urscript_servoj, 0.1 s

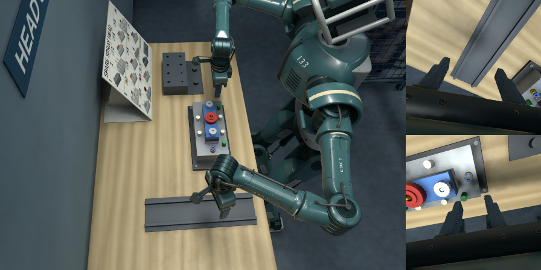R joints 92 22 -91 112 -88 89 -97, 367 -29 154, 0 0 -100, 11 -99 0, 39. L joints 88 87 -83 111 91 -94 -133, 369 436 172, 0 0 -100, 40 -92 0, 80. Torso joints 440. Base. Camera 452 875 1179, -3 -56 -83, -100 -2 5
servoj([1.6142, 0.3920, -1.5955, 1.9527, -1.5375, 1.5462, -1.6885]) # right
rq_move(165) # right
servoj([1.5284, 1.5192, -1.4482, 1.9317, 1.5952, -1.6435, -2.3220]) # left
rq_move(70) # left
set_torso([0.440])
set_base([0.000, 0.000, 0.0000])

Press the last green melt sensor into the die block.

servoj([1.6267, 0.5208, -1.5805, 1.9401, -1.5197, 1.5684, -1.8292]) # right
rq_move(72) # right
